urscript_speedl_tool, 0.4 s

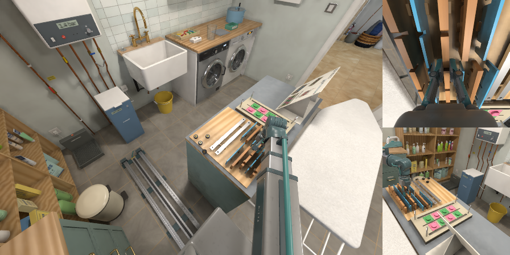R 384 720 401, 0 100 0, -68 0 73, 11. Base. Camera 1613, 0 79 62, 100 0 0

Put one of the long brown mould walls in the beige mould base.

speedl(in_tool([0.000, 0.000, -0.034, 0.00, 0.00, 0.00]), a=5)
rq_move(255)
set_base([0.000, 0.000, 0.000])
